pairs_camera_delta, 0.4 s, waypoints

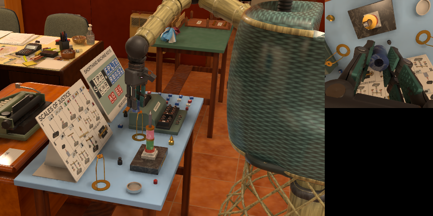R -106 -21 1742, -4 90 43, -71 28 -65, 27. Base. Camera 997, 3 -91 -42

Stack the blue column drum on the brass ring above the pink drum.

position x=+58 y=-13 z=-10 rotation rx=-0.1 ry=+7.4 rz=+2.8 grip=-6 | base forward=+0 left=+0 turn_left=+0.0
